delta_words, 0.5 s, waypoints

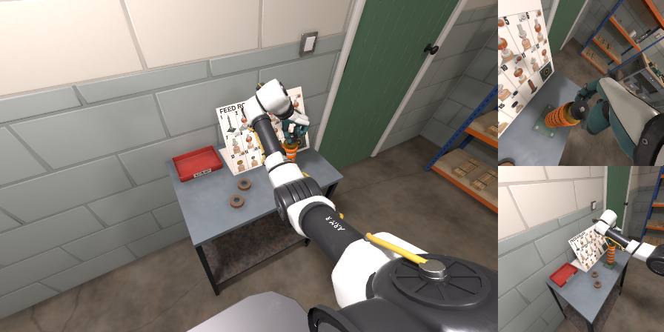R 155 509 626, 0 100 0, 89 0 46, 28, tips -5 27 121, 26 67 124, 7 73 124, -10 40 61, -21 40 55. Base. Head -26 46. Camera 753, 0 73 68, 100 0 0

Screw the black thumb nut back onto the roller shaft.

R right 1 up 3 near 4 cw 1 close 14t509510500i498495500m500494499r500500499l500500499 B500500500
